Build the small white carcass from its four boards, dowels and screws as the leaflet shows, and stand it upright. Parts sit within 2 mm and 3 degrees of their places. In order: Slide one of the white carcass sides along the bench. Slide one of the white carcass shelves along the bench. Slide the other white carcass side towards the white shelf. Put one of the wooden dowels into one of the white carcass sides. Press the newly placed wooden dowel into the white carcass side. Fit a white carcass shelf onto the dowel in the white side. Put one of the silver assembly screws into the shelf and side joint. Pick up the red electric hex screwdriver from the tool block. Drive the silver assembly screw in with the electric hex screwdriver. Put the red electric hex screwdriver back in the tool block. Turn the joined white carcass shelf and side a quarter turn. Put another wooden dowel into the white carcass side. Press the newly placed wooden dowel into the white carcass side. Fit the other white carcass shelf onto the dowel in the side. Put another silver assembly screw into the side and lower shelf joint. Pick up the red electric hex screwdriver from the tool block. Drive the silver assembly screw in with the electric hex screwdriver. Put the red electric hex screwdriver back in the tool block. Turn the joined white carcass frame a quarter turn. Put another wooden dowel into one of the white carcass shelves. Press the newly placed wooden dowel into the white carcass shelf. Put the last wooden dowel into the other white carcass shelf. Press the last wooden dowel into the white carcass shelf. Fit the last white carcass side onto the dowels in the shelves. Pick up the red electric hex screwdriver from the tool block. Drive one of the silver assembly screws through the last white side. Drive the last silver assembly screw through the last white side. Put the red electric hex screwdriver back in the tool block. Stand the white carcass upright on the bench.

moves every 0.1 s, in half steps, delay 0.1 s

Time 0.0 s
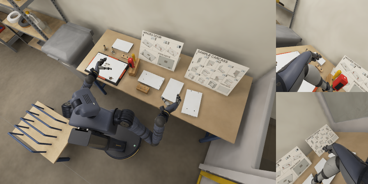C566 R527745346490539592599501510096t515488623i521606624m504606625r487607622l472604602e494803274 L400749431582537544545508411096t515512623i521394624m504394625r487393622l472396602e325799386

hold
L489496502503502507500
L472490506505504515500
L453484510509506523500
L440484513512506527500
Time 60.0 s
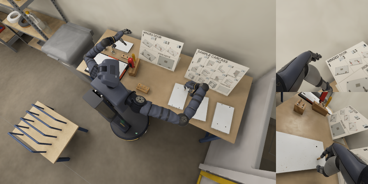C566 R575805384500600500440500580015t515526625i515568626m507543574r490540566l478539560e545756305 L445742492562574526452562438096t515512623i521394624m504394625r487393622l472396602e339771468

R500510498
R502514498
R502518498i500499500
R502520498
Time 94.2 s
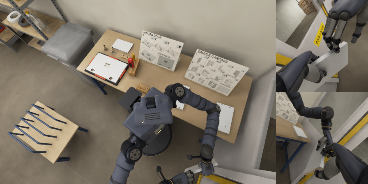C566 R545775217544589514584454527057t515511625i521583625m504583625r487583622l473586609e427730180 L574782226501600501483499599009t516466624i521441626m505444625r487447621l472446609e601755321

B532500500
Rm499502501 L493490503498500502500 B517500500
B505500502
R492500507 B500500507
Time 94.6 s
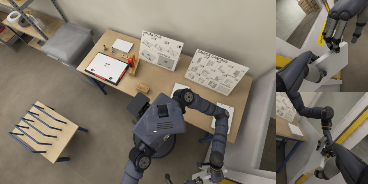C566 R555775210544589515584454527057t515511625i521583625m504583625r487583622l473586609e438730171 L584782218501600501483499599009t516466624i521441626m505444625r487447621l472446609e612755312

B499500516
B499500525
Lt499455474 B500500533
R504506501 L500494500 B500500541
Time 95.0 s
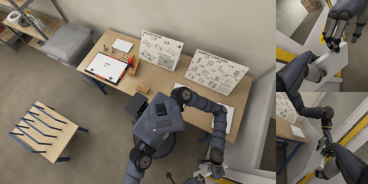C566 R559774214543589517583454532057t515511625i521583625m504583625r487583622l473586609e444729169 L587781224501600501477500597009t516466624i521441626m505444625r487447621l472446609e611755318

B500500548
Rm500502501 B500500554
R502504502 B500500560
B500500566
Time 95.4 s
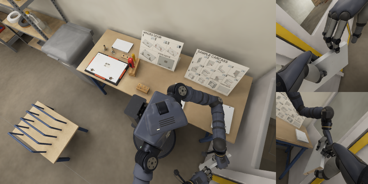C566 R571774225540589523577454545057t515511625i521583625m504583625r487583622l473586609e463730163 L598781239501600501463500593009t516466624i521441626m505444625r487447621l472446609e608755334

L498494500 B500500570
B500500574
L496494501498500502500 B500500577
B500500580
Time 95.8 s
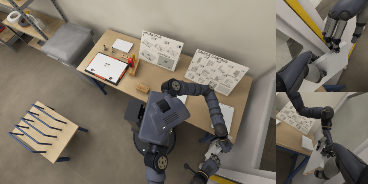C566 R586774244534589531565454560057t515511625i521583625m504583625r487583622l473586609e493730160 L609781263501600501443500582009t516467624i521441626m505444625r487447621l472446609e598755358

B500500581
B500500582
B500500581
B500500580
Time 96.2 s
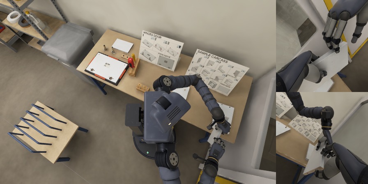C566 R597774269525589539548454575057t515511625i521583625m504583625r487583622l473586609e528730164 L614782293501600501424500565009t516466624i521441626m505444625r487447621l472446609e580755382

B500500577
B500500574
B500500571
B500500567
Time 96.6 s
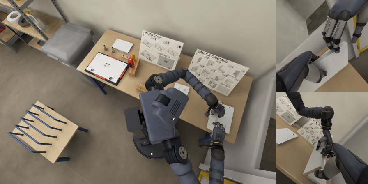C566 R602774294515589543529454584057t515511625i521583625m504583625r487583622l473586609e559730176 L612782321500600501411500546009t516466624i521441626m505444625r487447621l472446609e558755400

Rm500501500 Lt498455474i498531483m499512494 B500500561
L499492496 B500500554
B500500547
B500500540
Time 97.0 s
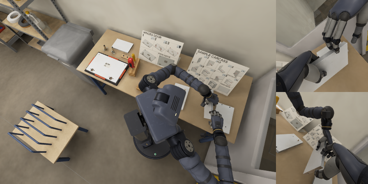C566 R601774313507589546514454588058t515511625i521583625m504584625r487583622l473586609e581730191 L607781342500600501404500529009t515467624i520441626m503444625r487447621l472446609e538755410

R500504498 B500500533
Rm500500501 L501494496 B500500525
B500500517
R501504496 B500500509
